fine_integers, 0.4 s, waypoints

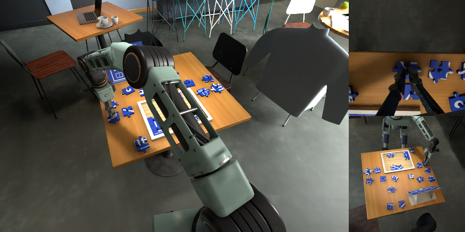R 595 335 37, 0 0 -100, 87 50 0, 11. Base. Camera -3 123 663, 64 -10 -76, -16 -99 0
59477,33545,3716,-15717,-27189,68,1075,0,0,0

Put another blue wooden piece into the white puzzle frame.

59468,32490,7953,-18121,-25664,24,12,1,0,0
